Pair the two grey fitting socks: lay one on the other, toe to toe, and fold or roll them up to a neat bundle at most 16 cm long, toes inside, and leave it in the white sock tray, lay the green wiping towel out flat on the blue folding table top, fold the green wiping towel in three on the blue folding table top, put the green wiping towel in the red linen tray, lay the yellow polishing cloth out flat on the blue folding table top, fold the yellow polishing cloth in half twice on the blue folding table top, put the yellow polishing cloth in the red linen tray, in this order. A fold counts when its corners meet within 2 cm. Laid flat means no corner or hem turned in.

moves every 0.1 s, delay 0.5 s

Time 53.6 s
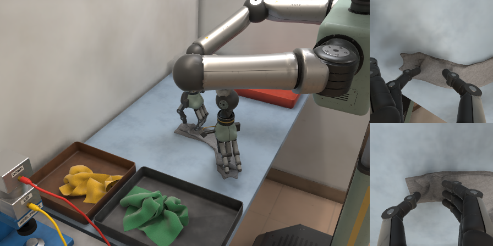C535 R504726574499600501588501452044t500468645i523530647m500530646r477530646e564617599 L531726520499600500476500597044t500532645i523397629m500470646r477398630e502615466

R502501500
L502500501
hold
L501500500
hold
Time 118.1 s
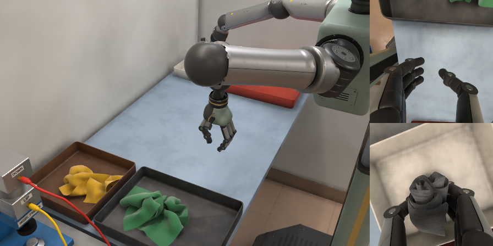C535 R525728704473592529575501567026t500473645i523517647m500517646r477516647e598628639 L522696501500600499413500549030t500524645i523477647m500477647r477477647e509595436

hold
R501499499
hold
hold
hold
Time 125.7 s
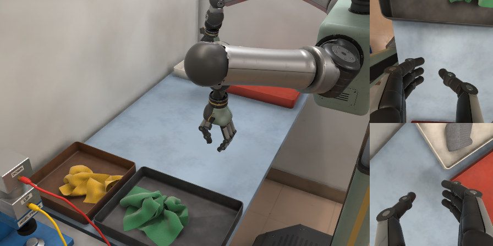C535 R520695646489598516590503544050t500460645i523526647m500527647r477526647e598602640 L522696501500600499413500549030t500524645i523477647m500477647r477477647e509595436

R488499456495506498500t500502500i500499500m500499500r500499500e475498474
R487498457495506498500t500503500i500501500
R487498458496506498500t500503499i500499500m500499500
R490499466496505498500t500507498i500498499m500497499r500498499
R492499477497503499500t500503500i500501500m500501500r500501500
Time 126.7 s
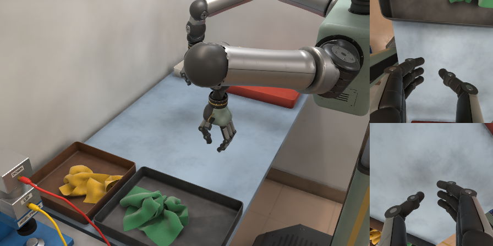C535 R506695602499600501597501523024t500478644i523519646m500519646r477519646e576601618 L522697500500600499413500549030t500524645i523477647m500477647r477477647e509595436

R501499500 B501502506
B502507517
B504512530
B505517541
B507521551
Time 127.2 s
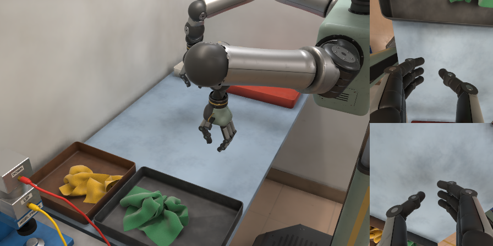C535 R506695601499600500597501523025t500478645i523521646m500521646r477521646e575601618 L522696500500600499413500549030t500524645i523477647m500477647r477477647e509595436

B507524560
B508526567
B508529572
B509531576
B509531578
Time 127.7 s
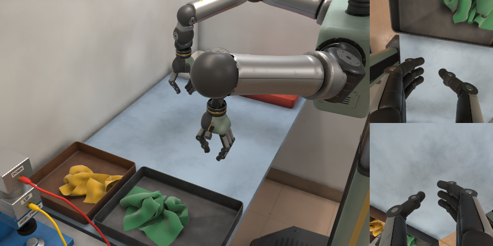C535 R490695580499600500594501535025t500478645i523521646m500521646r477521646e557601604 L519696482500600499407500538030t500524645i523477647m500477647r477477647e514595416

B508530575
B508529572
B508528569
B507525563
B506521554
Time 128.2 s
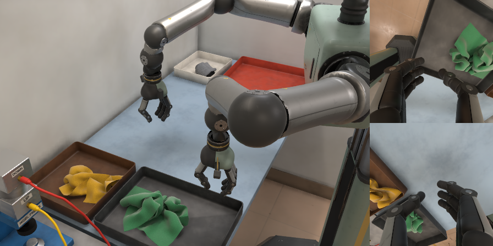C535 R465695525499600500581501559025t500478645i523521646m500521646r477521646e523601568 L519697439500600499401500511030t500524645i523477647m500477647r477477647e533595375

B505517544
B504513532
B503508520
hold
hold
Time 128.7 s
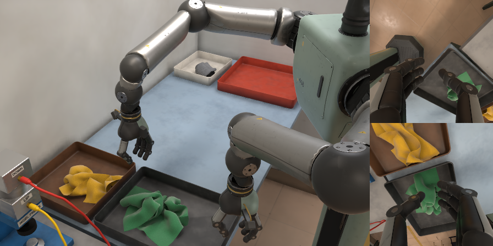C535 R456695472499600500564500577025t500478645i523521646m500521646r477521646e502601528 L530697402500600500401500486030t500524645i523477647m500477647r477477647e559595343

hold
hold
hold
hold
hold
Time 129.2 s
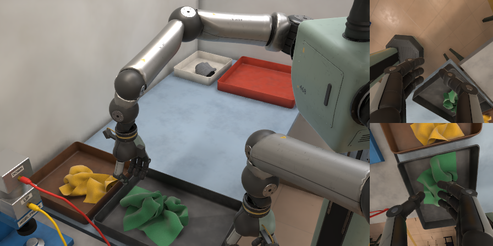C535 R456695458499600500559501581025t500478645i523521646m500521646r477521646e498601516 L535696393500600500402500480030t500524645i523477647m500477647r477477647e567595336

hold
hold
R500501500500498500500i500499500m500499500r500499500 L497499504500496500500t500497500i500503500m500503500r500503500
R499503497500496500500e501500489 L493499506500492500500i500502500m500502500r500502500
R498506495500494500500 L488500509500488500500t500499500i500501500m500501500r500501500
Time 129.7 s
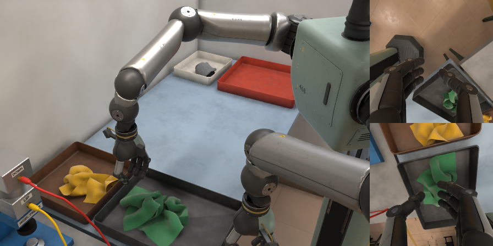C535 R456695458499600500559501581025t500478645i523521646m500521646r477521646e498601516 L535697393500600500402500480030t500524645i523477647m500477647r477477647e567595336

R497508494500493500500 L483501511500484500500t500499500i500501500m500501500r500501500
R497510494501492500500 L482501513500483500500t500495498i500503499m500503499r500503499
R497509494501492500500 L483500513500483500500t500499500i500501500m500501500r500501500
R498509494500492500500 L483501512501482500500t500497500i500502500m500501500r500501500
R498509496500492500500 L484502512501482500500t500502501i500500501
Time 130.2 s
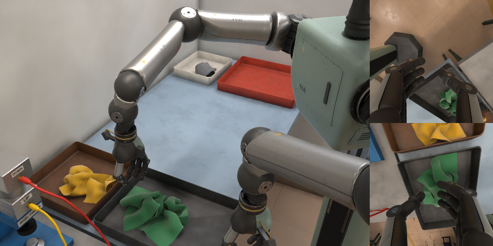C535 R455697457499600500554501584025t500478645i523520646m500520646r477520646e498601513 L532697395500600500405500469026t500522645i523479647m500478646r477479647e563594338

R498509496500492500500 L485502512500483500500
R498509496500492500500 L484502512500483500500i500499500
R498510496500492501500 L484503512500483500500t500501500
R498510496501492501500 L484503512501483500500e486503513
R500510497501492500500 L484503512501482500500
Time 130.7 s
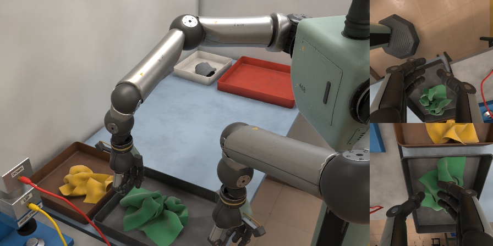C535 R453702453500600501541499591024t500478645i523520646m500520646r477520646e499604506 L522698402501600501420501439023t500520644i523481647m500480646r477480646e555596344

R500509498500493500500 L485504511500482500500
R499510499500492500500 L485504512500483500500
R499510499500492500500 L485504512500483500500
R500510499501492500500 L485504512501483500500
R500510499501492500500 L484505511501483500500
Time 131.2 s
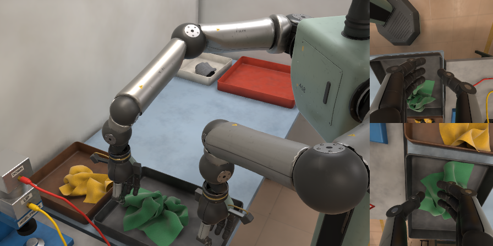C535 R452708450500600502526498596024t500478645i523520646m500520646r477520646e501608499 L513700408502600502444502417024t500522645i523480647m500480646r477480646e547598351

R501510498500492500500 L483507512500483500500
R501511500500492500500 L482509515500483500500
R500511501500492500500 L482510516501483501500
R500511500500492500500e505517490 L483513515501482501500e488511517
R501512500501492500500 L484516514501482500500
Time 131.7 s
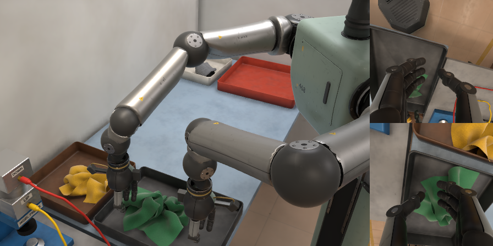C535 R451714449500600503512497599024t500478645i523520646m500520646r477520646e502612494 L504703415502600503474503403024t500522645i523480647m500480646r477480646e541602357

R501512500501493500500 L484517513500483500500
R501509500500494501500 L488513511500487501500
R502506501500496501500 L493509509500491501500
R502502501500498500500 L497504505500495501500
R502499501500499500500 L500500502
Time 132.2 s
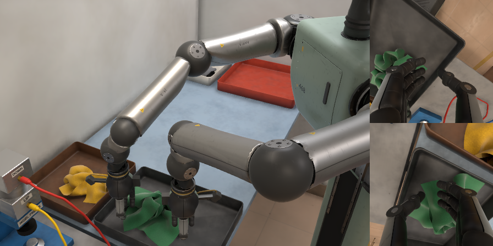C535 R450721448500600504496496600024t500478645i523520646m500520646r477520646e504618491 L494710423501600505508505400024t500522645i523480647m500480646r477480646e534608366

hold
R502499502 L501499500500500500500
hold
R502501502
R503503502 L501499501
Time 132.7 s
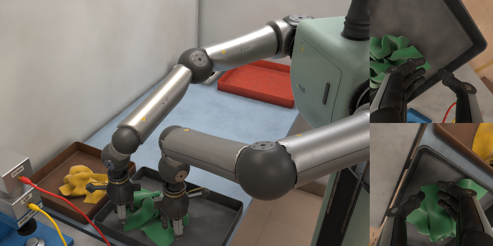C535 R450724448499600504489496599024t500478645i523520646m500520646r477520646e505621489 L490714426499600505523505403024t500522645i523480647m500480646r477480646e531612370

R503505502
R503507503
R504508502
R503507502
R503507502
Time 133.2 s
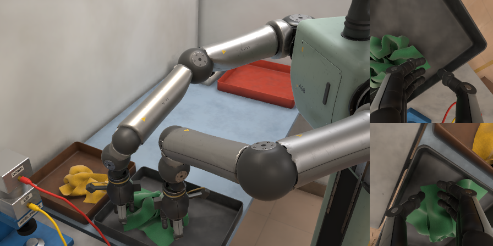C535 R450725448499600504489496599024t500478645i523520646m500520646r477520646e505621489 L490714426500600505523505403024t500522645i523480647m500480646r477480646e531612370

R504507502
R504506502
R503503502
R502501502
hold
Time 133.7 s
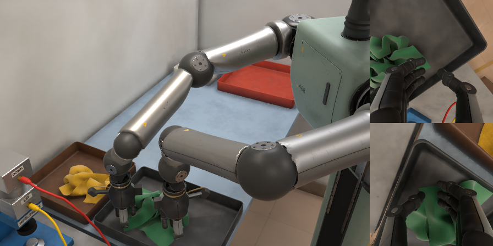C535 R451729448499600504489496599024t500478645i523520646m500520646r477520646e506624488 L490714426500600505523505403024t500522645i523480647m500480646r477480646e531612370

Rt500501500
hold
hold
hold
R502499502
R502500503r500500501
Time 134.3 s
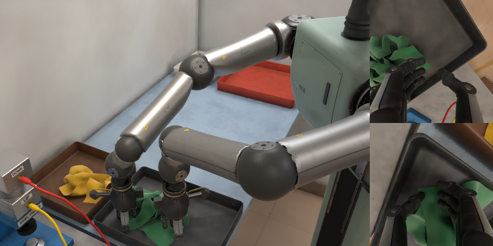C535 R451732448499600504489496599024t500479645i523520646m500520646r477520646e506626488 L490714426500600505523505403024t500522645i523480647m500480646r477480646e531612370

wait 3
Rr500500499
R502500502
R502501502
hold
R502502502
Rt500499500
hold
hold
Rt500503500i500497500m500497500r500498500
Rt500504500i500496500m500495500r500496500
R502502502i500496500
Rt500504500i500496500m500495500r500496500
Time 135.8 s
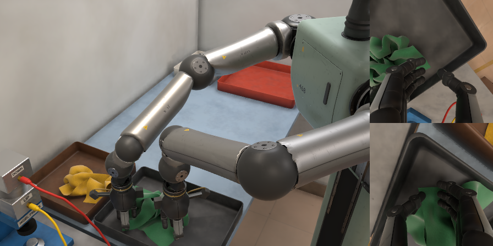C535 R451732449499600504489496599023t500479644i523519646m500519646r477520646e506626489 L490714426500600505523505403024t500522645i523480647m500480646r477480646e531612370

Ri500496500m500495500r500496500
Rt500503501i500496500m500495500
Rt500503501i500496500m500495500r500496501
Rt500503501i500496500m500495500
Rt500504500i500496500m500495500r500496500
Rt500505500i500496500m500495500r500495500
Rt500505500i500496500m500494500r500495500
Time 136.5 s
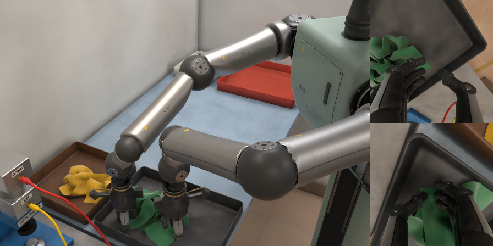C535 R451732449499600504489496599011t500484644i523513646m500513647r477514646e506626488 L490714426500600505523505403024t500522645i523480647m500480646r477480646e531612370

Rt500505500i500496500m500494500
Rt500500499i500495500m500498499r500496500
Rt500500499i500495500r500495500
Ri500495500r500495500
Ri500496500r500495500
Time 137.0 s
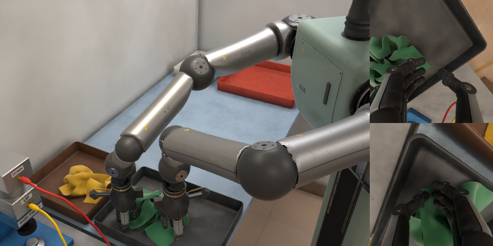C535 R451732449499600504489496599004t500487645i523508646m500508647r477508646e506626488 L490714426499600505523505403024t500522645i523480647m500480646r477480646e531612370

Rt500503499i500499500m500498499r500500499
Rt500509497i500498498m500495498r500498499
Rt500513494i500496497m500492497r500496497
Rt500514494i500496497r500495498
hold
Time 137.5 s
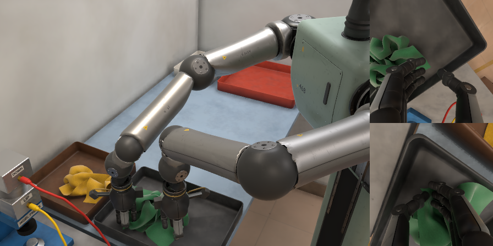C535 R451732449499600504489496599004t500486645i523501647m500508647r477503646e506626488 L490714426500600505523505403024t500522645i523480647m500480646r477480646e531612370

hold
Ri500499500
hold
hold
hold
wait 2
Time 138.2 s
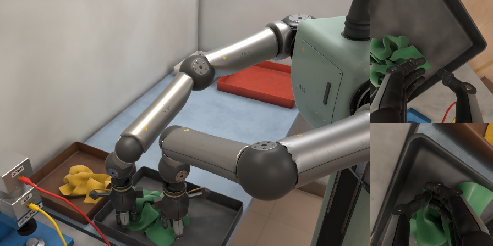C535 R451732449499600504489496599001t500490644i523497643m500509647r477499644e506626488 L490714426499600505523505403024t500522645i523480647m500480646r477480646e531612370

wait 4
R502497502500502500500
R502495502499504500500
R502491503499507500500e498501505
R501487504499509500500
R501485506499510500500
R502485506498510500500
R501486508498511500500
R500486509499511500500
R500488510499510500500
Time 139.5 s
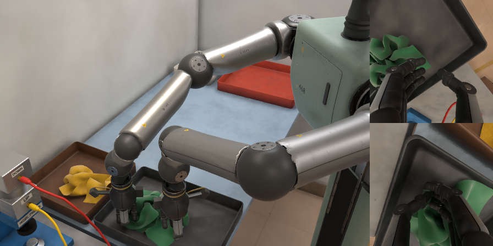C535 R451730449499600503497497600001t500491643i523497644m500509648r477500645e504624491 L490714426500600505523505403024t500522645i523480647m500480646r477480646e531612370

R499489511499509500500
R499489512499509500500
R499490512499508500500
R500493510499507499500
R500495508499505499500
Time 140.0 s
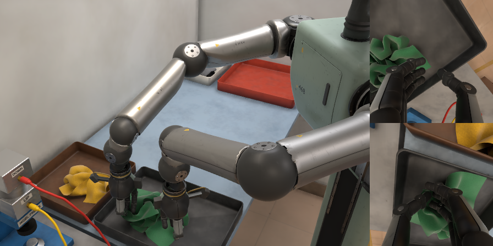C535 R451722452499600501517499599001t500491643i523497644m500509648r477500645e501619500 L490714426500600505523505403024t500522645i523480647m500480646r477480646e531612370

R501497504
hold
R502499501
hold
hold
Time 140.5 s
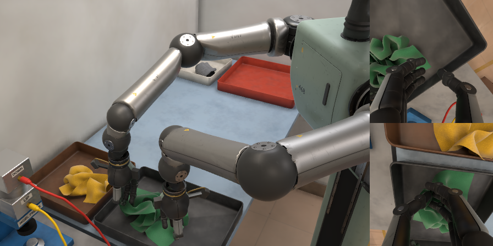C535 R449718458500600499531501595000t500491643i523497644m500510648r477500645e499617507 L490714426500600505523505403024t500522645i523480647m500480646r477480646e531612370

hold
R501499501500500501500
hold
hold
hold
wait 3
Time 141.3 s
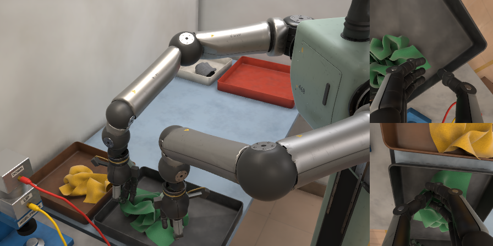C535 R449717459500600499532501595000t500491643i523497644m500510648r477500645e498616508 L490714426500600505523505403024t500522645i523480647m500480646r477480646e531612370

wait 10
Rm500489496
L499500502
L496503503
L494506506
L491509508499500500500
L489511509498500500500
L490512509
L491512508499500500500
R502499500 L492513507
L493512506
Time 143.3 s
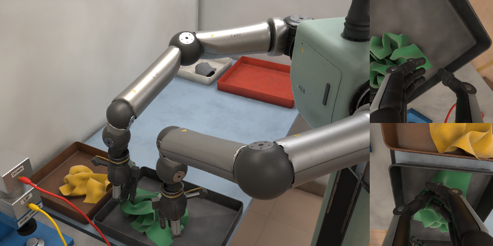C535 R449717458499600499532501595000t500491643i523497644m500510648r477500645e498616508 L487716428500600504523504403024t500522645i523480647m500480646r477480646e529614374

L495509505
L498506503
hold
hold
L501499500
